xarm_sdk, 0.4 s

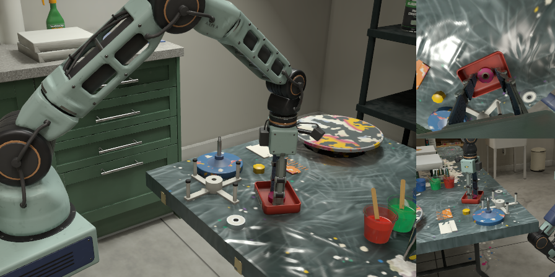R 560 -157 29, 0 0 -100, -71 -70 0, 55. Camera -219 -735 592, 63 67 -40, 73 -68 1
arm.set_servo_cartesian([560.5, -156.8, 28.8, -180.0, 0.0, -45.6])
arm.set_gripper_position(339)

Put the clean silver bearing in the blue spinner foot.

arm.set_servo_cartesian([557.7, -156.9, 43.8, -180.0, 0.0, -46.3])
